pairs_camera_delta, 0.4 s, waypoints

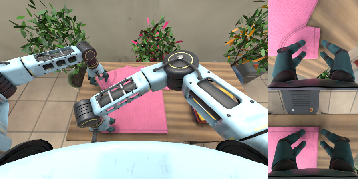R -144 181 513, 0 50 87, -100 0 0, 40, tips 19 -28 131, 19 28 131, -19 28 131, -19 -28 131. L -209 -57 650, 0 50 87, -85 46 -27, 40, tips 19 28 131, 19 -28 131, -19 -28 131, -19 28 131. Base. Head 0 60. Camera 567, 0 -49 -87

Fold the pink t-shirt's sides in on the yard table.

R: position x=+1 y=+8 z=+17 rotation rx=+0.1 ry=+0.0 rz=+0.0 grip=+1 thumb thumb_x=+0 thumb_y=+0 thumb_z=+0 index index_x=+0 index_y=-1 index_z=+0 middle middle_x=+0 middle_y=-1 middle_z=+0 ring ring_x=+0 ring_y=+1 ring_z=+0 | L: position x=+0 y=+8 z=+16 grip=-1 index index_x=+0 index_y=-1 index_z=+0 middle middle_x=+0 middle_y=-1 middle_z=+0 ring ring_x=+0 ring_y=+1 ring_z=+0 | base forward=+1 left=+0 turn_left=+0.0 | head pan=-0.1 tilt=-0.1
